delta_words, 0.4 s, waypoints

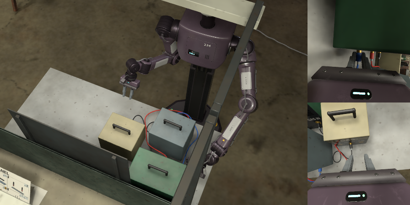R -149 1805 1182, -18 90 -39, -90 0 43, 34. L 166 1982 782, -78 62 -8, -62 -74 26, 16. Base. Camera 2046, 0 85 53, 100 0 0

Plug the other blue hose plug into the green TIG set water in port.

R left 1 down 1 near 1 tipaway 0 L left 1 away 1 tipnear 1 ccw 1 close 16 B500500500
